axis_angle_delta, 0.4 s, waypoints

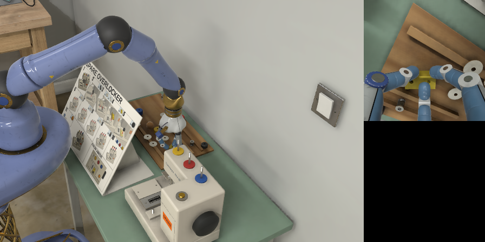R 513 -191 35, 0 0 -100, 22 98 0, 19, tips 0 -18 146, 15 9 146, -15 9 146. Base. Camera -289 -1026 1037, 57 56 -61, 72 -69 4

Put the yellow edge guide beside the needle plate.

position: -0.1 -0.1 -0.7; rotation: -0.76 -0.65 -0.04 0.1; gripper: 1.6; thumb: 0.0 0.2 0.0; index: -0.2 -0.1 0.0; middle: 0.2 -0.1 0.0
